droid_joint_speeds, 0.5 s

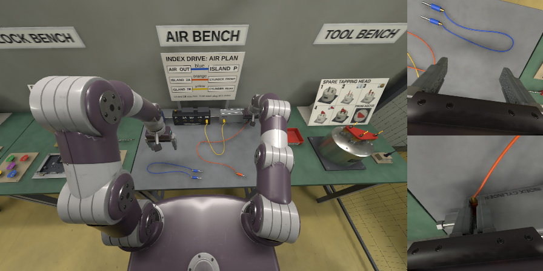R joints 13 77 -14 66 5 36 -17, 651 -308 58, 26 0 -96, 0 100 0, 12. L joints -3 10 16 118 0 36 3, 378 171 200, 0 0 -100, 0 100 0, 94. Torso joints 717. Base. Camera 17 -3 784, 58 -2 -81, -3 -100 0

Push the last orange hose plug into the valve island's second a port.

[0.00, 0.01, 0.00, -0.02, -0.01, 0.03, 0.01, 0.67, -0.01, 0.00, 0.00, 0.00, 0.00, 0.00, 0.01, 0.00, 0.000, -0.001, 0.000, -0.001]
